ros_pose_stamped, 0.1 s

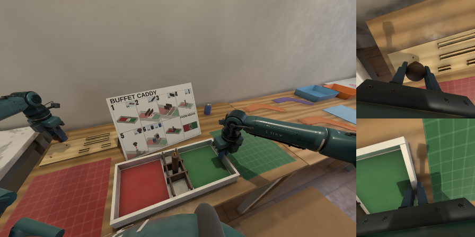R 476 -118 36, 0 0 -100, 50 -87 0, 10. L 395 661 77, 1 0 -100, 3 -100 0, 42. Base. Camera 114 17 505, 78 16 -61, 20 -98 0
right_pose: {position: {x: 0.4760, y: -0.1181, z: 0.0361}, orientation: {x: 0.966, y: 0.259, z: 0.000, w: 0.000}}
right_gripper: {position: 0.0099}
left_pose: {position: {x: 0.3951, y: 0.6613, z: 0.0773}, orientation: {x: 1.000, y: 0.015, z: 0.003, w: 0.000}}
left_gripper: {position: 0.0420}
base: {forward: 0.0000, left: 0.0000, turn_left: 0.000}

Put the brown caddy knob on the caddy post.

right_pose: {position: {x: 0.4761, y: -0.1183, z: 0.0362}, orientation: {x: 0.966, y: 0.259, z: 0.000, w: 0.001}}
right_gripper: {position: 0.0000}
left_pose: {position: {x: 0.3822, y: 0.6350, z: 0.1107}, orientation: {x: 0.999, y: 0.051, z: 0.003, w: 0.002}}
left_gripper: {position: 0.0320}
